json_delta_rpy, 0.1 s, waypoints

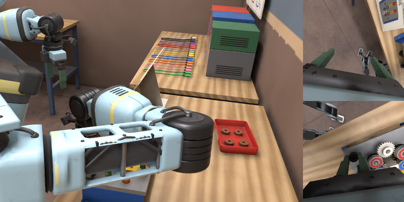R 333 -27 97, 0 0 -100, 85 53 0, 27. L 412 381 208, 0 0 -100, 0 -100 0, 110. Base. Camera 29 -636 654, 58 68 -45, 78 -62 6

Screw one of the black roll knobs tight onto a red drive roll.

{"right": {"position": {"x": 0.0, "y": 0.0, "z": 18.0}, "rotation": {"roll": -0.3, "pitch": 0.0, "yaw": -0.4}, "grip": 0.00}, "left": {"position": {"x": 0.2, "y": 0.6, "z": 0.2}}, "base": {"forward": -0.3, "left": -0.4, "turn_left": 0.0}}
